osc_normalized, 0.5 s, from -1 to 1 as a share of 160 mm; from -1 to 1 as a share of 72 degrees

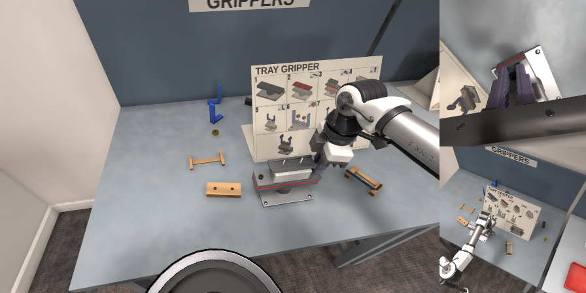R 558 -296 85, 1 0 -100, -98 17 0, 12. Base. Camera 249 -5 528, 67 -5 -74, -7 -100 0

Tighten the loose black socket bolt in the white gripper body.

[-0.010, 0.003, 0.006, -0.001, 0.002, -0.148, 1.00, 0.000, 0.000, 0.000]
